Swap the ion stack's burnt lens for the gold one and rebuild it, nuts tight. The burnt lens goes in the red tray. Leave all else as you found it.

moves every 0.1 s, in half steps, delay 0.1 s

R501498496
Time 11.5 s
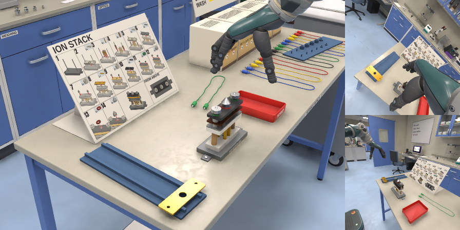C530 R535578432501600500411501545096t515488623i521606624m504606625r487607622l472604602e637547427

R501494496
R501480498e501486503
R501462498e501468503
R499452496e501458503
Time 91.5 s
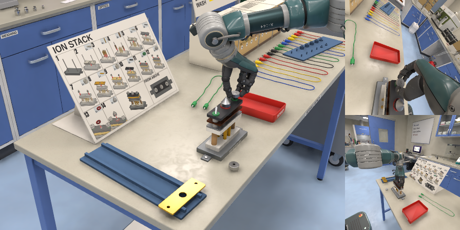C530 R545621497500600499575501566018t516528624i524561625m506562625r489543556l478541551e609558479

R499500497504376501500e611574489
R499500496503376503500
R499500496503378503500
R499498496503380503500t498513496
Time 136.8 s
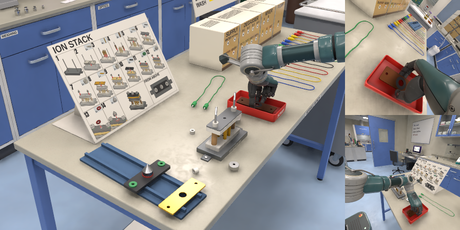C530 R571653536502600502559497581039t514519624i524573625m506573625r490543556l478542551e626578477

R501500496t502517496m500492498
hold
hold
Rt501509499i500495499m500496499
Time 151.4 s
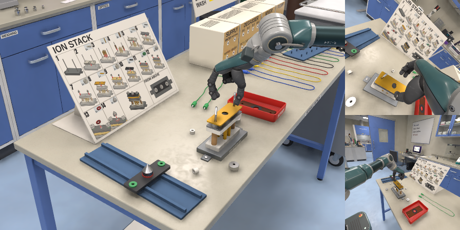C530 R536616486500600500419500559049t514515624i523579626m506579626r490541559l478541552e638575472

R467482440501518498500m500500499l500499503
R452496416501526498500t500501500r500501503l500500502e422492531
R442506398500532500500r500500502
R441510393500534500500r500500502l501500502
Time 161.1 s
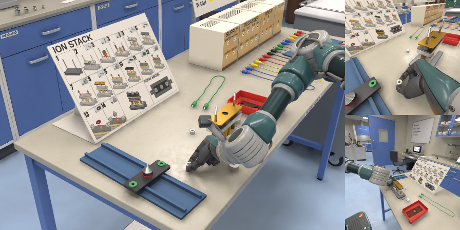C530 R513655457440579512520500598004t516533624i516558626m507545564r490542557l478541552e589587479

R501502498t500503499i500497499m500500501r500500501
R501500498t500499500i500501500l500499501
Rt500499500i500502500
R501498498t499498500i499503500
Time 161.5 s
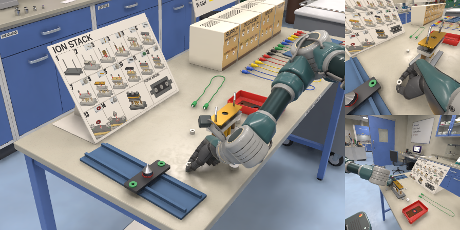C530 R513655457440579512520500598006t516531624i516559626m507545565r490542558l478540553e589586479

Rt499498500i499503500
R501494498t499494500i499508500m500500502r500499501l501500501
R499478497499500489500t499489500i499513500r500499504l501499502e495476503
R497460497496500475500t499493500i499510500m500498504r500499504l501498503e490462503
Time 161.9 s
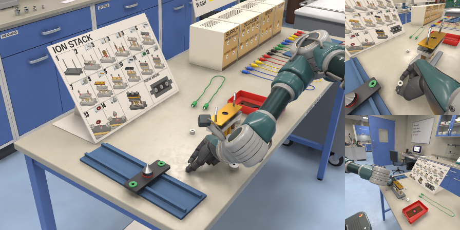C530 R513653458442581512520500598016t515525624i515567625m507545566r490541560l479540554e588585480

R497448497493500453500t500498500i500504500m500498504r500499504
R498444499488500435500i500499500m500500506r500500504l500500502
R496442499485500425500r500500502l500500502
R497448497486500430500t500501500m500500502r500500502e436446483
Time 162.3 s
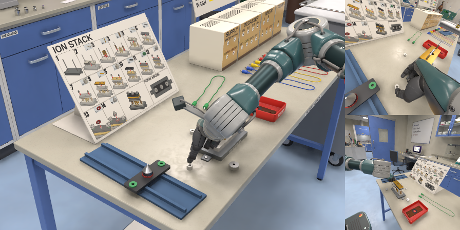C530 R513642458480598504520500598020t515523624i515571625m507544573r491540565l479539557e580575479

R497466495490500454500m499500502l500500502
R499484496
hold
hold
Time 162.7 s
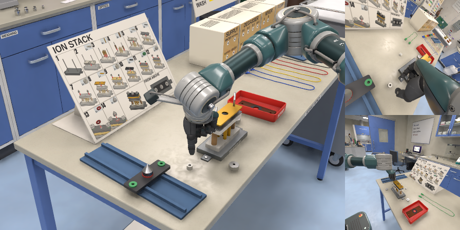C530 R514638457500600499520501598019t515523624i515570625m506543574r491540566l479538559e575570477

hold
Rt500496501i500505501m500500504
Rt500486502i500517502m499502520
Rt500474500i503526500m499522541
Rt500471498i507526498m499555544
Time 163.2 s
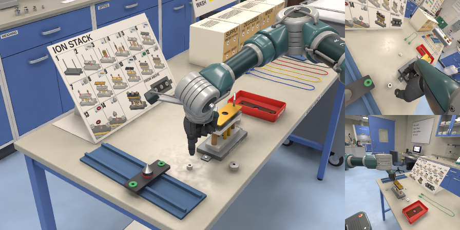C530 R514638457500600500520500598035t515514626i515583627m505543589r491540566l479539559e574570477

Rt500479497i506517497m501553527
Ri505508498m501538507
Rm501516499
hold
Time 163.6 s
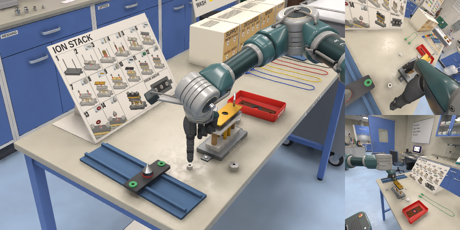C530 R514638457500600500520500598096t515488623i523604625m506602626r491540566l479539559e574570477

hold
hold
R501500496500498500500t500503501i500499500m500499500
R501500498500492500500t500510501i500493501m500493500
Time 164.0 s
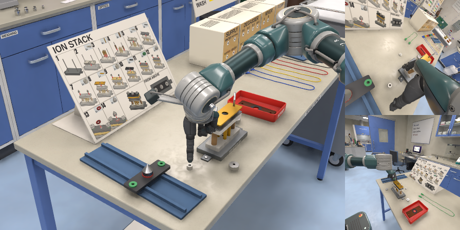C530 R514638457500600500520500598096t515489623i523604625m506606625r491540566l479539559e574570477

R503500499500486500500t500515501i500489500m500488500
R503500499502482501500t500512500i501493499m500488500
R501502498502482501500t500511500i501496498m500488500
R501502498500482500500t500512500i500493499m500488500
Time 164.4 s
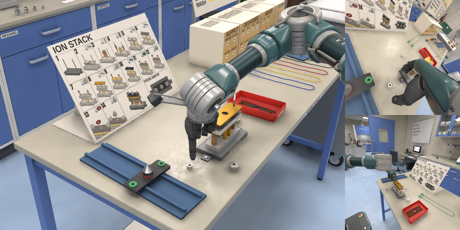C530 R514639457500600500508500600072t515505624i524592625m506591625r491540566l479539559e577570478

R501500498500482500500t500514500i500488500m501488500
R503500499500482500500t500512500i500488500m501488500
R501502498500482500500t500510500i500488500m500488500
R500502500500482500500t500509500i500488500m500488500
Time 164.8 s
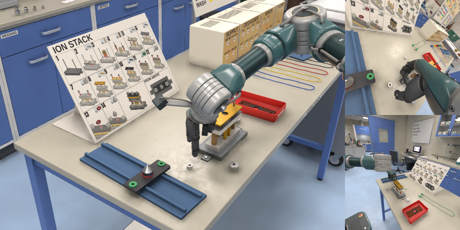C530 R514639458500600500495500600041t515520625i524577625m507575625r491540566l479539559e580570479

R501500498500482500500t500502500i500490500m500495500
R503500499502482501500t500503500i500495500m500496500
R503502499502482501500i500499500
R502502501500482500500t501508498i500498499m500496499r499500498l500501499
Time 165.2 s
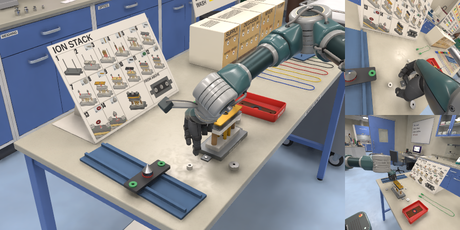C530 R514640458500600500481500598028t515525625i524568625m506568625r491540566l479539559e584570479

R501500498500482500500t500502500i500499500m500499500r499500500l500501500
R501500498500482500500t500499500m500501500r500500501
R501500498500482500500
R500500500500482500500
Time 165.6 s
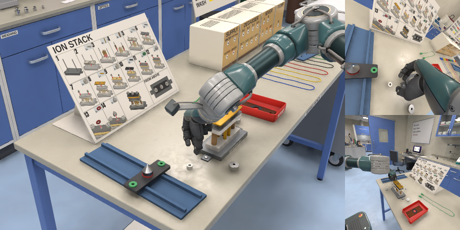C530 R514640458500600500468500595026t515527624i524567625m506567625r490540566l478539559e588570480

R500502500502482501500
R501502498502482501500
R503502499499482502500
R503500499499482502500
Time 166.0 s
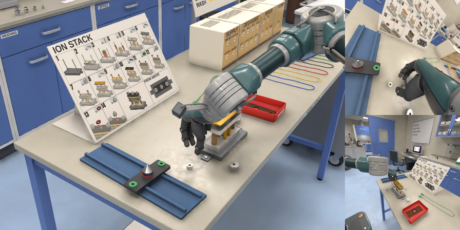C530 R514641459500600500456500590026t515526624i524567625m506568625r490540566l478539559e592570480

R501500498500482500500
R501500498500482500500
R501502498500482500500
R503500499500482500500
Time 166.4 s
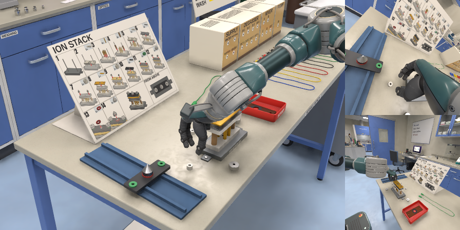C530 R514641459500600500444500583026t515526624i524567625m506568625r490540566l478539559e596571481

R501500498500484500500
R501500498502490501500
hold
hold
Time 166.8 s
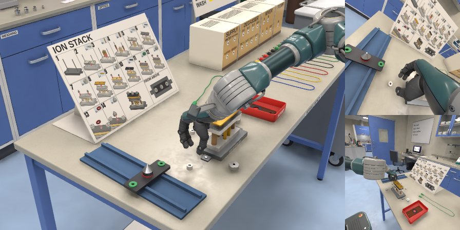C530 R514641459500600500438500578026t515526624i524567625m506568625r490540566l478539559e599571481

hold
R494516494e491498501
R489534490498500499500
R487544487
R493544489
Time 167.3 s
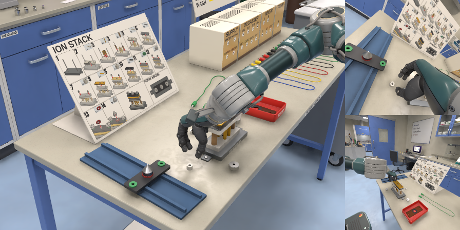C530 R512646458501600500438501578026t515526624i524567625m506568625r490540566l478539559e594572481

R496538492
R499528496
R501516498
hold
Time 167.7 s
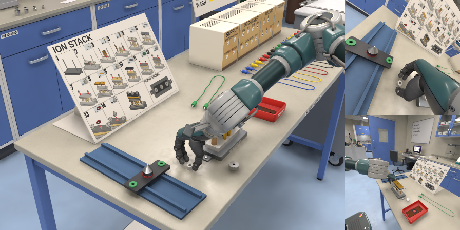C530 R512654457501600499438501578026t515526624i524567625m506568625r490540566l478539559e592575481

hold
hold
Rt500504500i500495500m500496500
hold
Rt500504500i500495500m500495500
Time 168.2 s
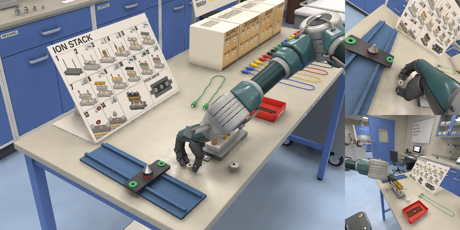C530 R512654457501600500438501578020t515529624i524564625m506565625r490540566l478539559e592575481

Rt500504500i500495500m500495500
Ri500495500m500495500
Rt500504500i500494500m500495500
Rt500504500i500494500m500495500
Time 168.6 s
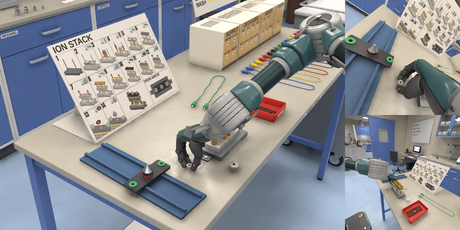C530 R512654457501600500438501578011t515533624i524558626m506559625r490540566l478539559e592575481

Rt500499500m500495500
R501494498t500505499i499498499m500499499r500500499
R501484498t501511497i499496498m499497498r500500497l501500498
R501464498501498503500t502517494i498495497m499496497
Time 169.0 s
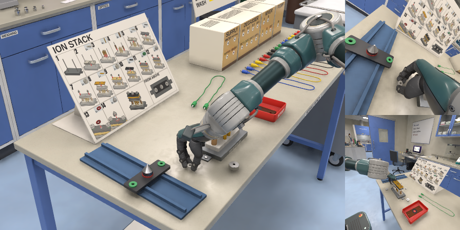C530 R512653457501600500438501578008t515533625i524556626m506557625r490540565l479539559e592574481

R501442496t502514495r500500497l501500497
R501416496500496500500t502514496i498491497m500493497r500500497
R501394496501494498500t501512496r500500497l500500498e526460498
R504382499500494500500r500500497l500500498e533458496
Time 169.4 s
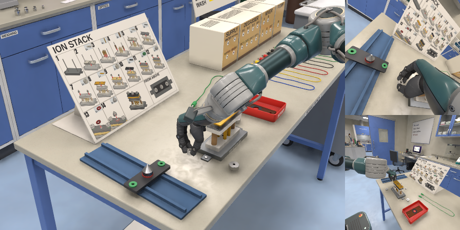C530 R512636457500600500436500577006t515535624i524556626m506557625r490540561l479540555e597569481

R508384503500492500500e537464496
R517402512500490500500t502514496r500501497l500501498
R527426526500488500500
R544452545500484500500
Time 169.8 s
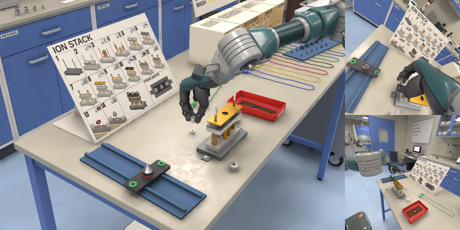C530 R515615460500600500430500572006t515535624i524555626m506557625r491541558l479540553e607564480

R559474562500478500500r499501498l500501498
R563490564502478501500
R553498554502482501500
R535510535501488498500r500502499
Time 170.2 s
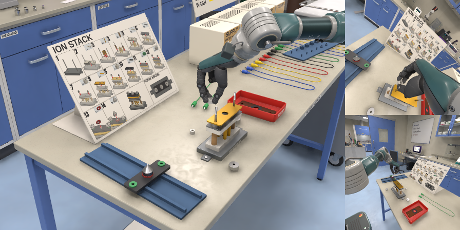C530 R527612473499600500421499561006t515535624i524555626m506557625r490542556l478541551e628572476

R516524516
R505524504
R503512499
hold
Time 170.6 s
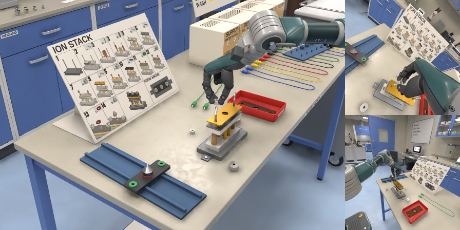C530 R529616476500600500419500559006t515535624i524555626m506557625r490543556l478541551e631574475

hold
hold
R499504496
R500510494
R500510494
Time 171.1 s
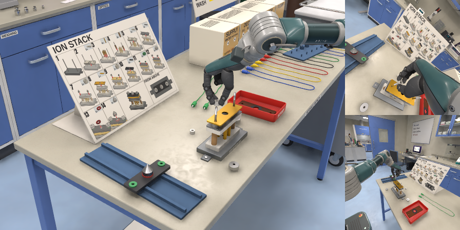C530 R529617476500600500419500559006t515535624i524555626m506557625r490543556l478541551e631574475

R501508496
hold
hold
hold
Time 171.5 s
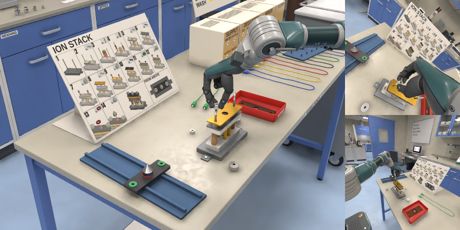C530 R529619475500600500419500559006t515535624i524556626m506557625r490543556l478541551e631574475

R501514496
R501530496
R501538498
R501536498
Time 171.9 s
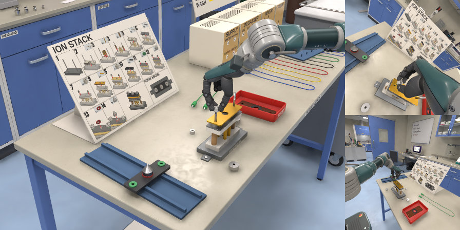C530 R529623475500600500419500559006t515535624i524556626m506557625r490543556l478541551e631575475

R501530496
R501520496
R499510496
hold
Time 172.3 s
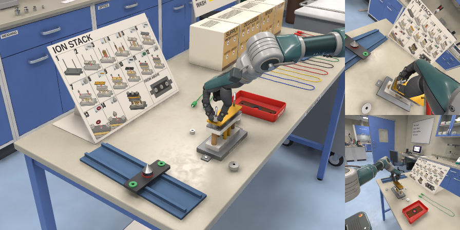C530 R529628475500600500419500559006t515535624i524556626m506557625r490543556l478541551e631575475

hold
Rt502511497i499494498m500495498
Rt501504499i500498499m500498499
Rt500499500i500501500m500501500
Rt500499500i499502500m500501500
Rt500498500i499502500m500502500
Rt500498500i500502500m500503500
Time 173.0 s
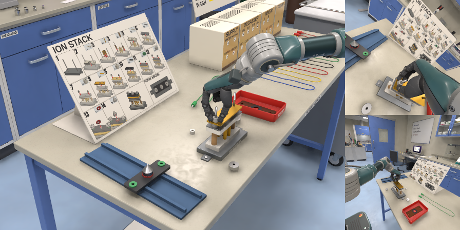C530 R529629475500600500419500559010t514533625i524557626m506558625r490543556l478541551e631575475

Rt500495500i500507500m500506500r500499501l500499501
Rt501491500i500510500m500509500r500499502l501498503
Rt501490500i500508500m500506500r500498506l501498505
Ri500503500r500499504
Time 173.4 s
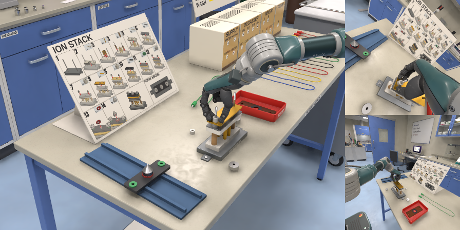C530 R529629475500600500419500559025t515526624i524566626m506566625r490542557l479540553e631575475

Rt500501500r500497504
Rr500498503l500500502
R501494498r500499503
R503472499t500502500l500500502
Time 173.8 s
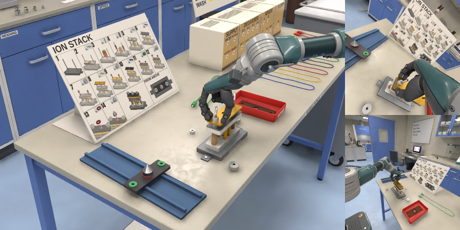C530 R529629475500600500419500559028t515525624i524567626m506567625r490539563l479539557e631575475

R503446499r500501502
R501430498502502501500l500500502
R497430501500510500500
R490452516500530500500r500500501
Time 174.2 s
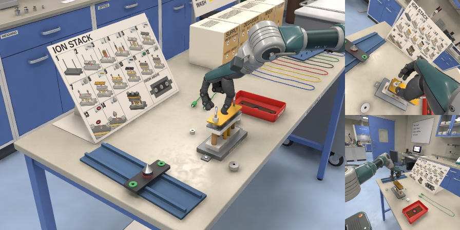C530 R529618476500600500420500560026t515526624i524567626m506567625r490540565l478539559e630574475

R483476532500556500500
R473494548500584500500e423462520
R467500559500602500500e398454520
R466504564500610500500e385454514
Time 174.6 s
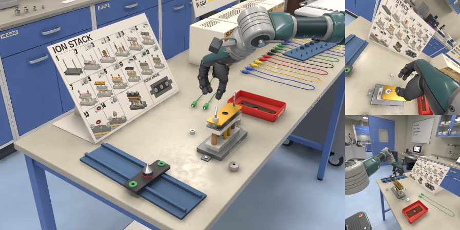C530 R525613484500600500456500590026t515526624i524567626m506567625r490540566l478539560e615566479

R469514561500610500500
R474536550501600498500
R481562538501586498500
R488590523500564500500
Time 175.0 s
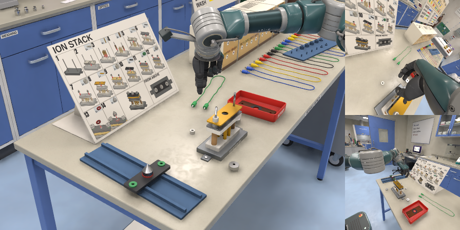C530 R519619496500600499530501595026t515526624i524567626m506567625r490540566l478539560e592563480

R495606509502544501500
R500594500502528501500
R501566496500518500500
R501532496500508500500
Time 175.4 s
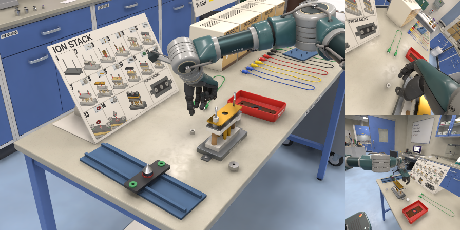C530 R518639499500600500557500582026t515526624i524567626m506567625r490540566l478539560e583570479

hold
hold
hold
R497516501
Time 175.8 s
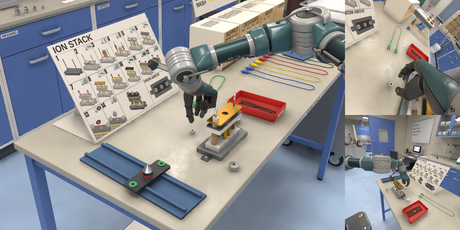C530 R518641499500600500559500581026t515526624i524567626m506567625r490540566l478539560e583571479

R492536504
R492546504
R493544502
R496536499
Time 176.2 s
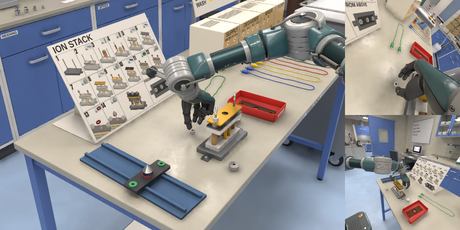C530 R516650500500600500559500581026t515526624i524567626m506567625r490540566l478539560e580574478

R501526498
R503514499
hold
hold
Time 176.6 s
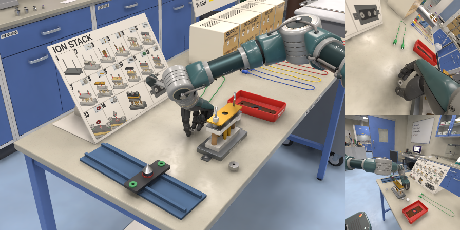C530 R516654500500600500559500581026t515526624i524567626m506567625r490540566l478539560e579576478

hold
Rt500505500i500494500m500495500
hold
Rt500505500i500494500m500495500
Rt500505500i500494500m500495500
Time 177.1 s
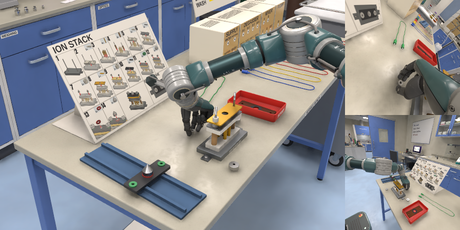C530 R516654500500600500559500581016t515531625i524561626m506562625r490540566l478539560e579576478

Rt500505500i500494500m500495500
Rt500505500i500493500m500495500
Rt500502499i500497499m500499499
Rt501507497i499496498m500498498r500500499l501500499
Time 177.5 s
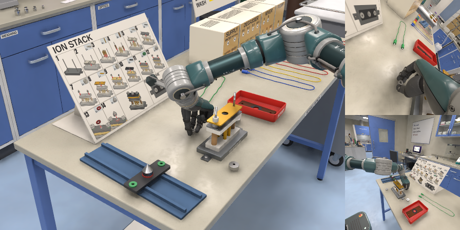C530 R516654500500600500559500581009t515533625i524556626m506558626r490540566l478539560e579576478

Rt501513495i498495497m500496497r500500497l501500497
Rt502516495i498493497m500494498
R501492496t502514496r500500497l501500497
R501480496500498500500t503513496i498492497r500500497
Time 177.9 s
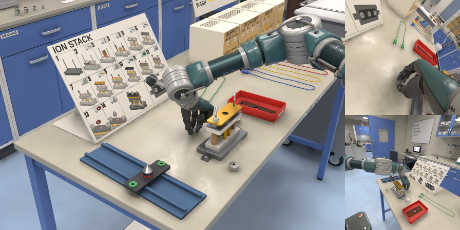C530 R516654500500600500559500581007t514536624i524556625m507559625r490540563l479539557e579576478

R501458498500492500500m499493497r500500497l500500498e512478502
R501430498500482500500r500500497l500500498e524464504
R501402496500474500500
R501378496500466500500m500494497r500501497l500501498
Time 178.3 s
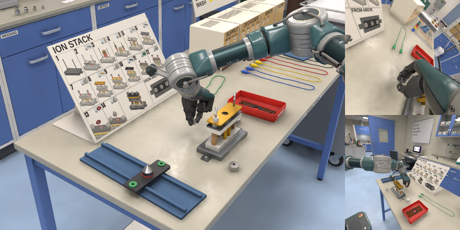C530 R516640500500600500549500587007t515536624i524556625m506558625r491540559l479539554e584569479

R508372496502458501500
R518380496502448501500
R538408494501432498500r499501499l500501499
R559440493501414498500
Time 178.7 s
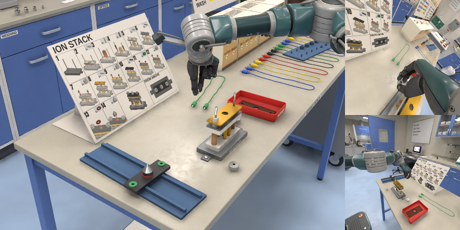C530 R519616500500600500512500599007t515536624i524556625m506558625r490541557l479540552e600563480

R577470490500404500500
R584488488500400500500r500502499l500501499
R580498487502402501500
R570500488502414501500
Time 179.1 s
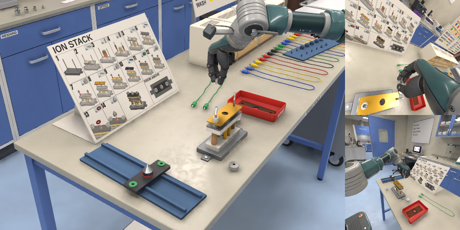C530 R536612498500600500444500583007t515536624i524556625m506558625r490543556l478542551e632575474

R556506491502432501500
R534520494500458500500
R516528497500480500500
R505520497
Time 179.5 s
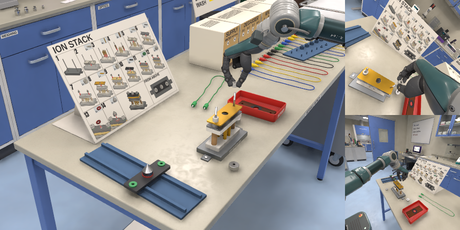C530 R544615497500600500419500559007t515536624i524556625m506558625r490543556l478542551e644581468

R501506498
hold
hold
R502504494
R504508493
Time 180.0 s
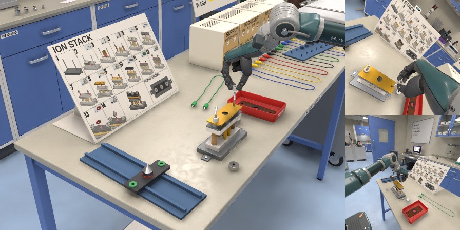C530 R544616497500600500419500559007t515536624i524556625m506558625r490543556l478542551e645581468

R504510495
R501508496
hold
hold
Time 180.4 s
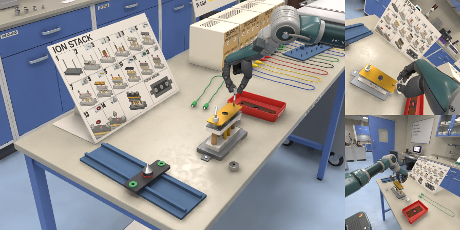C530 R545618496500600500419500559007t515536624i524556625m506558625r490543556l478542551e645582467

R501500496
hold
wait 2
R501514498
R501528498
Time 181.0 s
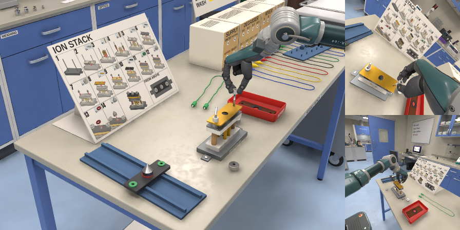C530 R545620496500600500419500559007t515536624i524556625m506558625r490543556l478542551e645582467

R501536498
R501536496499500502500
R501530496
R501520496
